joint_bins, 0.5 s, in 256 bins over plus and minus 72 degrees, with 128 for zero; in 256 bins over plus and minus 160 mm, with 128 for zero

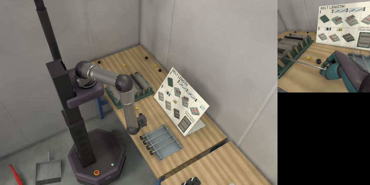R joints 68 73 -5 94 -116 -61 65, 302 -251 57, -1 63 -78, 100 2 1, 0, tips 16 40 125, 17 55 125, 7 44 66, -10 41 59, -22 41 54. Torso joints 882. Base. Camera -182 -1120 1488, 32 57 -75, 87 -49 1

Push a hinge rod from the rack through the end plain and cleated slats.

129 128 129 129 128 130 127 0 128 128 128 128 128 128 128 128 128 128 128 128 128 128 128 128 128 128 128
